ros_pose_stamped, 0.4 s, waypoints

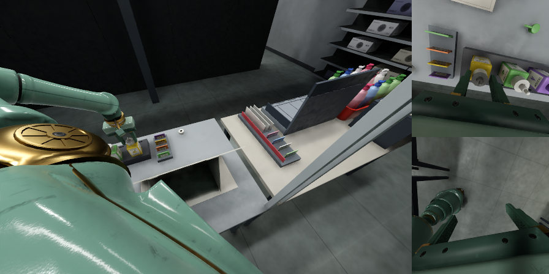R 200 -583 439, 0 0 -100, 0 -100 0, 110. L 198 595 132, -1 1 -100, -86 51 1, 41. Base. Head 39 49. Camera 106 50 634, 51 42 -75, 63 -77 0
right_pose: {position: {x: 0.1995, y: -0.5834, z: 0.4391}, orientation: {x: 1.000, y: 0.000, z: -0.001, w: 0.001}}
right_gripper: {position: 0.1100}
left_pose: {position: {x: 0.1980, y: 0.5945, z: 0.1319}, orientation: {x: 0.497, y: -0.868, z: -0.007, w: 0.003}}
left_gripper: {position: 0.0414}
base: {forward: 0.0000, left: 0.0000, turn_left: 0.000}
head: {pan: 0.686, tilt: 0.851}

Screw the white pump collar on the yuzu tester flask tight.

right_pose: {position: {x: 0.1996, y: -0.5833, z: 0.4390}, orientation: {x: 1.000, y: 0.000, z: -0.001, w: 0.000}}
left_pose: {position: {x: 0.1974, y: 0.5938, z: 0.1312}, orientation: {x: 0.820, y: -0.572, z: -0.010, w: 0.003}}
head: {pan: 0.685, tilt: 0.850}
